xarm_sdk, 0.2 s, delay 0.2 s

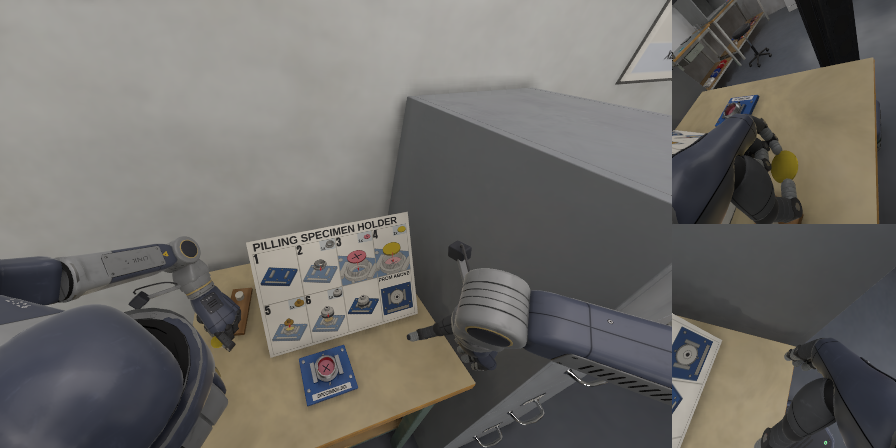R 407 -17 183, 2 46 -89, 52 -76 -39, 96, tips 15 -12 123, 21 106 124, 4 106 125, -13 107 122, -28 104 102. L 229 430 53, -11 0 -99, 11 99 -1, 20, tips 17 -22 106, 17 -70 108, 6 -44 66, -10 -41 59, -21 -40 54. Base. Camera 108 44 652, 69 38 -62, 48 -88 0
right.set_servo_cartesian([407.5, -17.4, 182.7, -156.2, -14.6, 27.9])
right.set_gripper_position(850)
right.move_thumb(15.0, -12.0, 123.1)
right.move_index(21.1, 105.7, 124.2)
right.move_middle(4.0, 106.2, 125.3)
right.move_ring(-12.5, 106.7, 121.6)
right.move_little(-28.1, 104.4, 102.2)
left.set_servo_cartesian([229.2, 430.2, 53.4, -179.3, -6.3, 173.7])
left.set_gripper_position(173)
left.move_thumb(16.7, -22.4, 106.4)
left.move_index(16.8, -70.3, 107.8)
left.move_middle(6.3, -43.6, 66.1)
left.move_ring(-10.3, -41.5, 59.1)
left.move_little(-21.3, -40.4, 53.9)
base.move(0.0, 0.0, 0.0)

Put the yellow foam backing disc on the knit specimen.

right.set_servo_cartesian([407.8, -17.4, 182.5, -156.2, -14.6, 27.9])
left.set_servo_cartesian([219.1, 340.0, 49.7, -182.9, -6.2, 172.8])
left.set_gripper_position(138)
left.move_thumb(16.5, -24.5, 105.5)
left.move_index(17.1, -66.4, 106.8)
left.move_middle(6.2, -43.7, 66.0)
left.move_ring(-9.6, -41.0, 59.6)
left.move_little(-20.8, -40.3, 53.9)
base.move(0.1, 0.0, 0.0)
